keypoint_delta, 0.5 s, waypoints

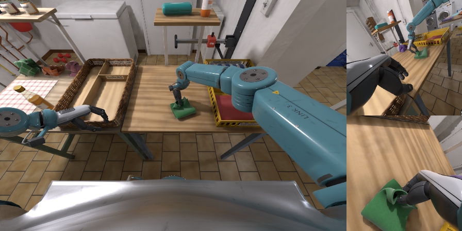R 36 541 440, 18 91 -38, -40 42 82, 2, tips 15 35 126, 20 52 126, 4 51 126. L -294 421 226, 40 92 -2, -50 20 -84, 25, tips 15 -27 124, 21 -67 126, 4 -67 126. Base. Head 0 57. Camera 582, 0 84 54, 100 0 0

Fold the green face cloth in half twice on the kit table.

R499506503499501503503497496t502522493i499488496m501494497 L500500500503499504498501496t500499500i500500500m500501500 B500500500
